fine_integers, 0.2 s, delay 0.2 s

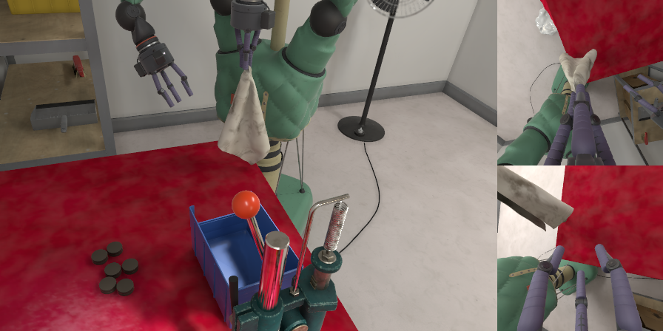R 487 -87 909, 6 62 -79, 98 -18 -7, 56. L 457 94 1042, 5 3 -100, 81 -58 3, 5. Camera 1326 480 1442, -74 -30 -60, -42 90 7
48665,-8696,90925,-20101,-16416,-6336,5563,45717,9378,104175,27912,14387,942,518

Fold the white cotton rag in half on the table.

48333,-8477,89210,-17910,-16393,-8286,5561,48976,9922,105707,26529,16979,802,0
